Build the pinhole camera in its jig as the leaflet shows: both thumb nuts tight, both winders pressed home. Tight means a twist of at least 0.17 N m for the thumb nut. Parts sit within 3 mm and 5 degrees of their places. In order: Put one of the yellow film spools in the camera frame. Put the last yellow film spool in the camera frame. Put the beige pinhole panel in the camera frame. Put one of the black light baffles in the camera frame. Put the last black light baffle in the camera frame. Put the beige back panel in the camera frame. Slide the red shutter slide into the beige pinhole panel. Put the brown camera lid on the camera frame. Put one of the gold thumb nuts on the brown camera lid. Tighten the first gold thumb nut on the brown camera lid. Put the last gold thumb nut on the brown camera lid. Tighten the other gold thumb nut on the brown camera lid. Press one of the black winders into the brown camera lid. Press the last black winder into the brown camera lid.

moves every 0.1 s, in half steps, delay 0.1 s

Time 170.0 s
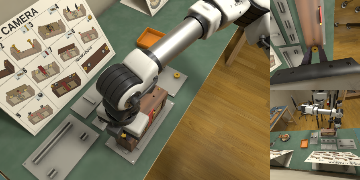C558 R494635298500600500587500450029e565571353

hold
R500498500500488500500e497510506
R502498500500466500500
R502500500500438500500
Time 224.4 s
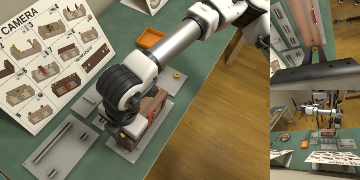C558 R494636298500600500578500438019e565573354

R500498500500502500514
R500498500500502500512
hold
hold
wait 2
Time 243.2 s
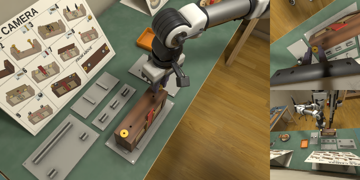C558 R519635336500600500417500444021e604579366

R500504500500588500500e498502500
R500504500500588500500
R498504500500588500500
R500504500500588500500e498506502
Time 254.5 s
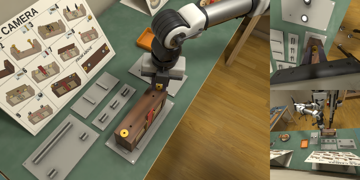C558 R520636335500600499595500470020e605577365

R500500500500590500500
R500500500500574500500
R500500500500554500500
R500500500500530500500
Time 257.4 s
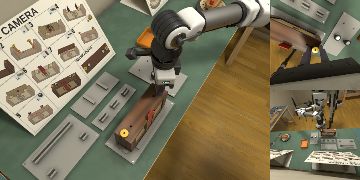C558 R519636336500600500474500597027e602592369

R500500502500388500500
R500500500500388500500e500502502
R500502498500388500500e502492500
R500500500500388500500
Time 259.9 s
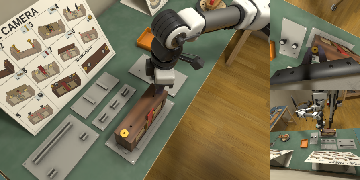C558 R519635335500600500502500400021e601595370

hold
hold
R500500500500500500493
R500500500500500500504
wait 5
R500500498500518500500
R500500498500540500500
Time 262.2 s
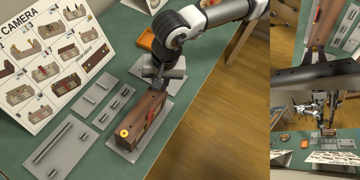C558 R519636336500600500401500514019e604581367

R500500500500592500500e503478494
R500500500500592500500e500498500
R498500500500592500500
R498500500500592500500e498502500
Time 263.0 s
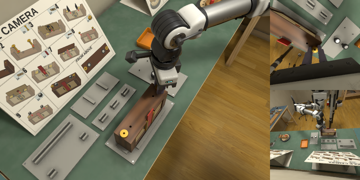C558 R519636336501600500497500600019e605576365

R500500500500592500500
R498500500500594500500e500502500
R498500500500594500500e500508502
R498498500500592500500
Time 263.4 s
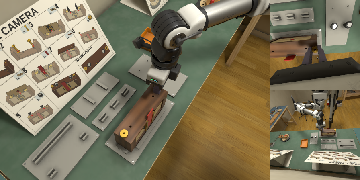C558 R519636336501600500553500585019e605576365

R500500500500592500500e500504502
R500500502502592502500e501508504
R500500502500592500500
R500500502500592500500e500496498
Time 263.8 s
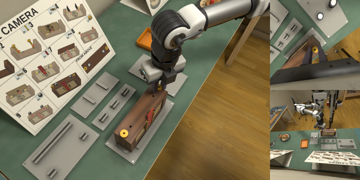C558 R519636335500600500594500535019e604577366

R500500500500592500500e500506502
R500500500500592500500
R500500500500592500500
R500500500500590500500e503470490
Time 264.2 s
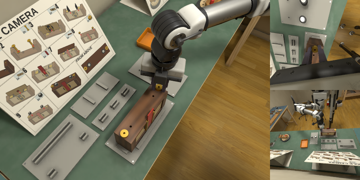C558 R519636335500600500595500470019e605576365

R500500500500574500500
R500500500500554500500
R500500500500530500500
hold
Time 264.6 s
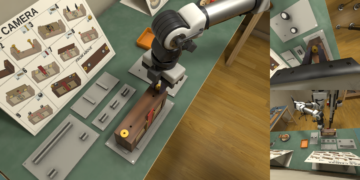C558 R519636335499600500567500426019e605570363

hold
R500500500500500500514
R500500500500500500508
hold
hold
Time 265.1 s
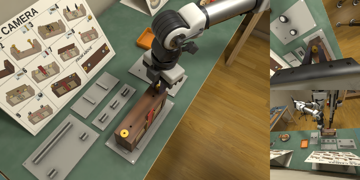C558 R519636335499600500563500422019e605570363

hold
hold
R500500500500496500500
R500500500500476500500
R500500500500452500500
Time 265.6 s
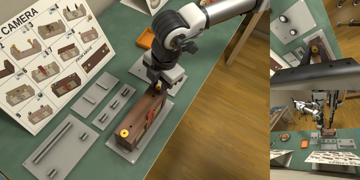C558 R519636335500600500564500423027e605570363

R500500500500424500500
R502498500500402500500e496540515
R500498500500392500500
R500500500500388500500
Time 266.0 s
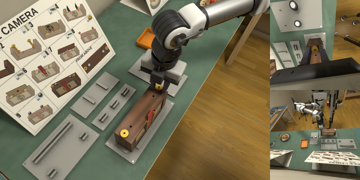C558 R519635335500600500593500463027e605575365

R500502500500388500500
R500502500500388500500
R500500500500388500500e493538509
R500500502502388500500
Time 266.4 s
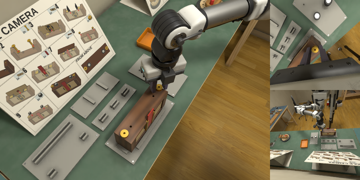C558 R519636336500600499587500550027e603585368

R500500500500388500500
R500500498500388500500
R500502500500388500500
R500500500500388500500e500504500
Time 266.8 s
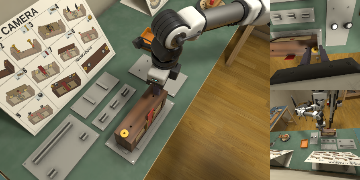C558 R519636336500600500534500594027e602590369

R500500500500388500500
R500498500500388500500e498508502
R500500500500388500500e502490500
R500500500500388500500
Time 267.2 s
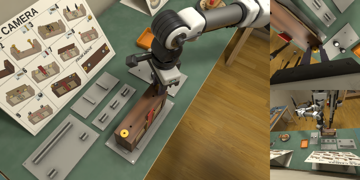C558 R519635336500600500447500585027e602591369

R502500500500388500500
R500500500498388500500e500502500
R500500500500388500500e504486497
R500500500500388500500
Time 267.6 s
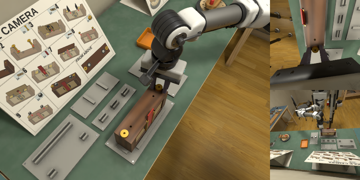C558 R519636336500600500402500521027e602590369

R500500500500388500500e498510500
R498502500500388500500e502492498
R500500500500388500500
R500498500500388500500
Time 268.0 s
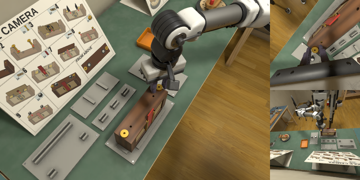C558 R519636336500600500412500453027e602591369

R500500500500388500500e502496500
R500502500500392500500e504486499
R502500500500410500500
R500500500500434500500
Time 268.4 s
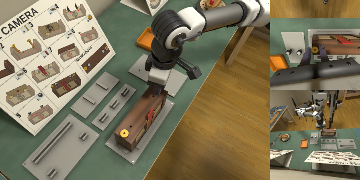C558 R519636335500600500472500404027e602590369

R500500500500464500500
R500500500
hold
R500500500500500500472
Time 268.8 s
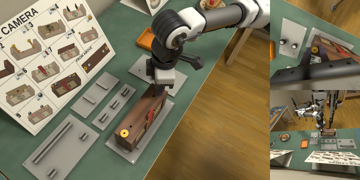C558 R519636335500600500503500400027e602592369

R500500500
hold
hold
hold
hold
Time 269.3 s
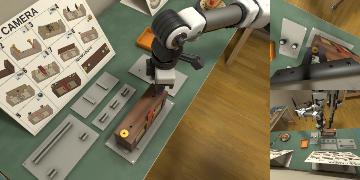C558 R519636335500600500503500400020e602592369

hold
hold
R500500500500520500500
R500500500500540500500
R500500500500564500500
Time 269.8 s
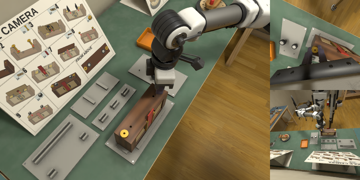C558 R519636335500600500498500400019e602592369

R500500500500580500500
R500500500500590500500
R500500500500592500500
R500500500500592500500
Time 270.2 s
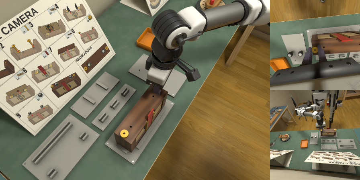C558 R519636335499600500448500415019e603588369

R500500500500592500500
R500500500500592500500
R500500500500592500500
R500500500500592500500
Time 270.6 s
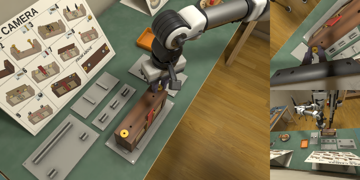C558 R519636336500600500404500473019e604581367

R500500500500592500500
R500500500500592500500
R500500500500592500500e500496498
R500500500500592500500
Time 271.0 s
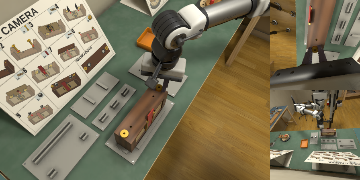C558 R519636336500600500407500538019e605576365

R500500500500592500500e498506500
R500500500500592500500e498508502
R500500500500592500500
R500500500500592500500e502490498
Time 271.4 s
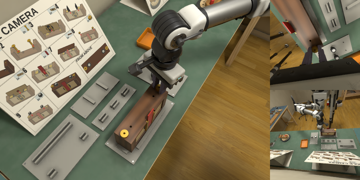C558 R519636336500600500443500582019e605577366

R500498500500592500500e500506502
R500498500500592500500
R500500500500592500500e500502500
R500498500500594500500e498506502
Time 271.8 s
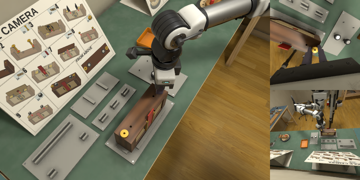C558 R519636336500600500505500600019e605576365

R498498500500592500500
R498498500500592500500e498504502
R500500500500592500500e500508502
R500500500500592500500
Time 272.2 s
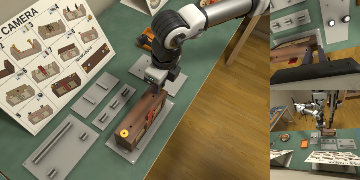C558 R519636336500600500572500570019e604577366

R500500500500592500500e502494498
R500500500500592500500e500506502
R500500500500592500500
R500498500500592500500e500502502
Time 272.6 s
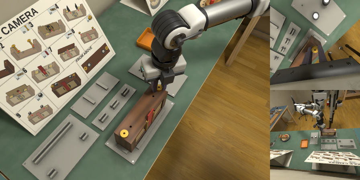C558 R519636336500600500598500519019e605577365

R500498502500592500500e499508504
R500498502500592500500
R500498500500590500500
R500498500500574500500
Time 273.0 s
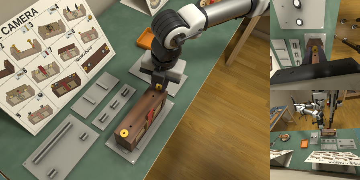C558 R519636336500600499585500448019e605574365

R500498500500554500500
R500498500500530500500
R500498500
hold
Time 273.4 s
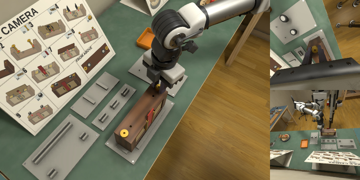C558 R519636336500600500564500423019e605571363

R500498500500500500500
R500498500500500500514
R500498500500500500509
hold
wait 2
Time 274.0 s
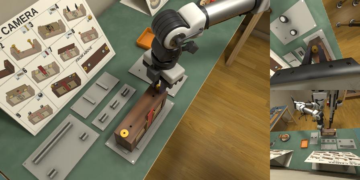C558 R519635336500600500563500423027e605571363

hold
R500502500500496500500e501510504
R500502500500478500500
R500500500500454500500
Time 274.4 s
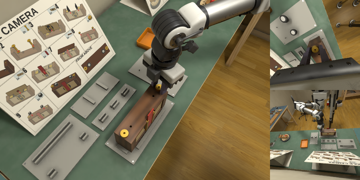C558 R519636336500600500568500427028e605573364

R500500500500424500500
R500500500500402500500
R500502500500390500500
R500500500500388500500e494542513
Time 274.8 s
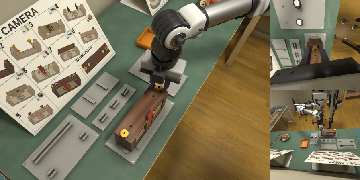C558 R519635336500600499598500482028e604579366

R500502500500388500500
R500500500500388500500
R500500500500388500500
R500500500500388500500
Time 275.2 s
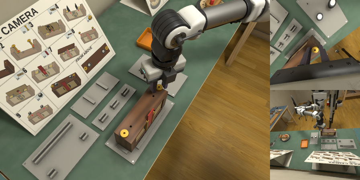C558 R520636336500600500587500550028e604585368

R500500500500388500500e493536507
R500500500500388500500
R500500498500388500500e498502500
R500500498500388500500
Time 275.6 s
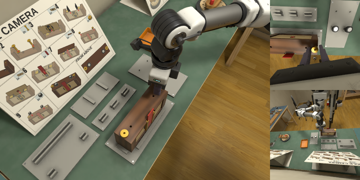C558 R519636336501600500514500599028e602591369

R500498500500388500500e500504500
R500500500500388500500e504492497
R500500500500388500500e504488499
R500498498500388500500
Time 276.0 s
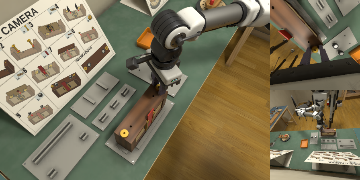C558 R519635336501600500439500579028e602590369

R500502498500388500500e500504502
R500504500500388500500e504496499
R500500502500388500500
R500498500498388500500e498512502
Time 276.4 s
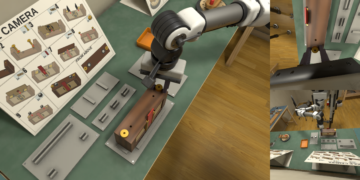C558 R519635336500600501401500511028e602591369

R498500500498388500500e502494498
R500500500500388500500
R500500500502388500500
R500500500500388500500e500496500
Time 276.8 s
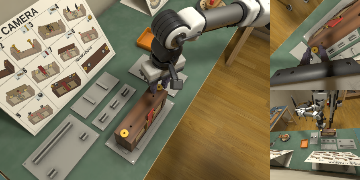C558 R519635335500600500417500444028e602591369

R500502500500388500500e502488500
R500500500500392500500
R500500500500410500500
R500500500500434500500
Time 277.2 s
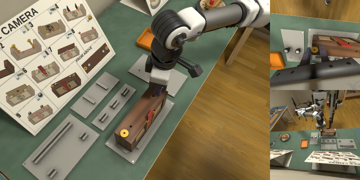C558 R519636335500600500487500401028e601593369

R500500500500464500500
hold
R500500500
R500500500500500500471
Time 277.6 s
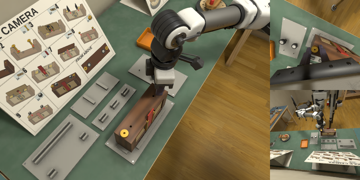C558 R519636335500600500503500400028e601594370

hold
hold
hold
hold
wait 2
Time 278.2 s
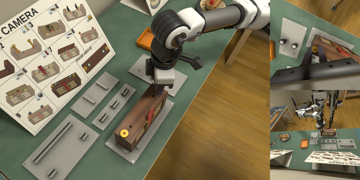C558 R519636335500600500503500400020e601594370

hold
R500500500500520500500
R500500500500542500500
R502498500500566500500
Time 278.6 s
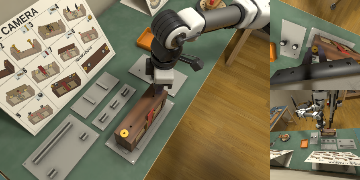C558 R519636335499600500489500401019e601593369

R502498500500584500500
R500498500500594500500
R500498500500594500500
R500500500500594500500
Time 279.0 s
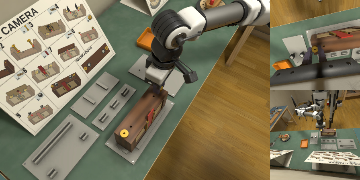C558 R519636336500600500432500426019e603588369

R500500500500594500500
R500500500500594500500
R500500500500594500500
R500500500500596500500
